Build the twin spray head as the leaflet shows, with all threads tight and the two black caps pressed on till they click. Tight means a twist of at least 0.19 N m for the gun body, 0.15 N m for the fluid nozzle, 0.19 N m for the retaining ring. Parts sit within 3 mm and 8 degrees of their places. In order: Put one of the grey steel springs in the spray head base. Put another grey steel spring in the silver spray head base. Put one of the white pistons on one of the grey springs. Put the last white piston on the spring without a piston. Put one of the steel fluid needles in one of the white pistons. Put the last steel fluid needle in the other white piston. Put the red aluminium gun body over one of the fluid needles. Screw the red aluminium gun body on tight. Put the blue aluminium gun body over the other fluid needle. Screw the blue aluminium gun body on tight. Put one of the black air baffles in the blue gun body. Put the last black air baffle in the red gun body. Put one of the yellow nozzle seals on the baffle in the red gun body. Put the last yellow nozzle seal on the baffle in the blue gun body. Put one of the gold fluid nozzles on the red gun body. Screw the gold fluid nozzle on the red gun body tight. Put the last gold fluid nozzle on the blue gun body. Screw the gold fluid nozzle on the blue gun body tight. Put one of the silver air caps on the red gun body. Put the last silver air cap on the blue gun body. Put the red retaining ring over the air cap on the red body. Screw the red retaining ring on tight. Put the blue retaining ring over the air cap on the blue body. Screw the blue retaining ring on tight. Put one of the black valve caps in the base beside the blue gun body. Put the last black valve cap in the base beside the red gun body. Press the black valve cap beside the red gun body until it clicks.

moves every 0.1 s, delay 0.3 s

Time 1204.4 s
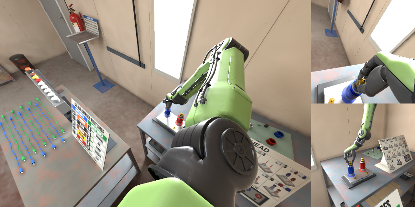C550 R523666383490599498491501600009t514535624i524557625m506560626r490543557e561553344 E448550

Rr500499505
Rm500504500
hold
Ri500501500
hold
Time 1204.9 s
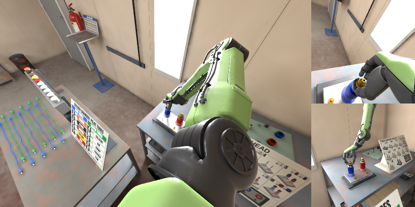C550 R524667382490599498491502600032t515524625i524570626m506570625r490540565e561553343 E448550

hold
R499500500500497498500
R498499499501491494500
R498499499501486492500
R498500500501485492500
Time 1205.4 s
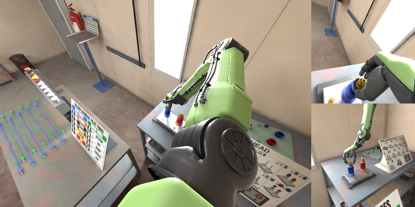C550 R524667382490599498491501600035t515522625i524572626m506572625r490540566e561553343 E448550

R500499501500485496500
R501499500499485502500
R501500499500485504500
R501500499502485501500
R499501499502485498500
